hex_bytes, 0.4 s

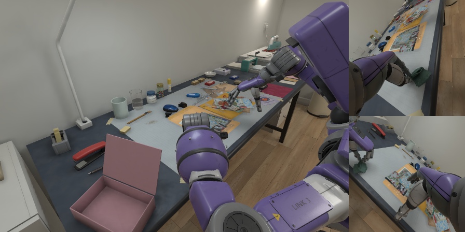R 279 364 681, 1 100 0, -87 1 50, 96, tips 15 -12 123, 21 106 124, 4 106 125, -13 107 122. L 72 483 527, 0 100 -3, -7 -3 -100, 0, tips 15 -41 124, 21 -55 125, 4 -55 125, -13 -55 121. Camera 526, -2 51 86, 100 4 0

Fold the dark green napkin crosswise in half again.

8038008008008007FF00080080080080080080080080080080080080079974A74B5858565AFFEA800800800800800800800800800800800800
